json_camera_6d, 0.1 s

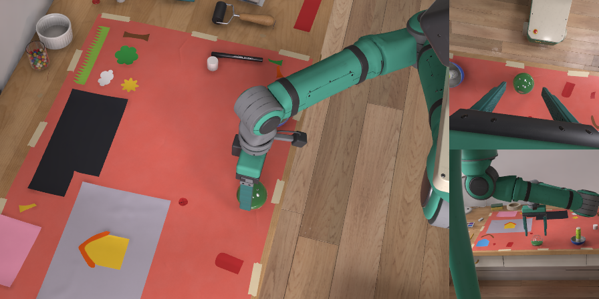R 59 76 1490, -1 54 84, -26 81 -52, 97. Camera 1368, 1 -54 -84
{"arm": {"position": [0.059, 0.076, 1.490], "rotation": [0.965, 0.230, -0.130, -0.263, 0.811, -0.523], "gripper": 0.097}}

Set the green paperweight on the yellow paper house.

{"arm": {"position": [0.063, 0.089, 1.517], "rotation": [0.965, 0.227, -0.133, -0.263, 0.812, -0.522], "gripper": 0.097}}
